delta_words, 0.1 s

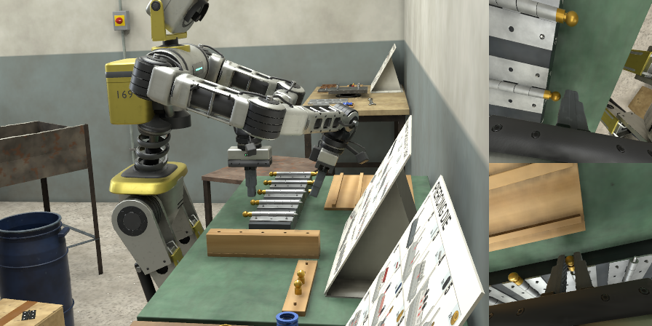R 162 467 1718, -36 93 8, -20 0 -98, 13. L -4 470 1750, 0 100 0, -98 0 19, 0. Base. Camera 511, -1 22 98, 100 5 0

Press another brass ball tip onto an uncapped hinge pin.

R left 2 away 1 close 13 L right 3 near 1 B500500500
